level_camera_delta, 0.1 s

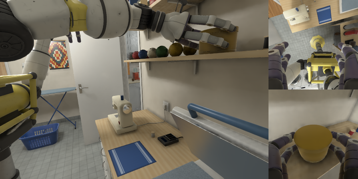R 354 -68 613, 94 34 -5, -6 0 -100, 138, tips 30 -83 235, 29 80 234, -29 79 234, -29 -78 234. L -401 -171 893, 0 100 0, 13 0 -99, 202, tips 29 117 235, 29 -117 234, -29 -117 234, -29 117 234. Camera 592, -1 21 98, 100 6 0

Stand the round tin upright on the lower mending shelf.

R500502500500500500508t500495500i500505500m500505500r500495500 L500500500
